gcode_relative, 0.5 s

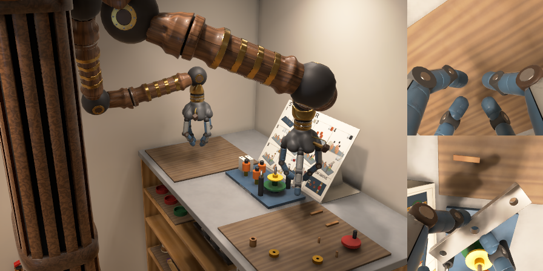R 702 -106 124, 0 0 -100, -77 64 0, 24, tips 0 -22 178, 120 0 175, 0 21 177, -118 0 176. L 551 392 108, 0 0 -100, -97 -25 0, 33, tips 0 26 178, 27 0 179, 0 -26 178, -27 0 179. Base. Camera -221 -1219 826, 41 83 -36, 89 -45 -1

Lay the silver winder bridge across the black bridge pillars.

T1 G91 G1 X-10.9 Y64.5 Z17.5 A-0.3 B0.0 C-20.4 S8.5
T1 M100 (index) -4.0 0.0 1.4
T1 M100 (ring) 2.5 0.0 0.5
T2 G91 G1 X-0.1 Y0.4 Z-0.1
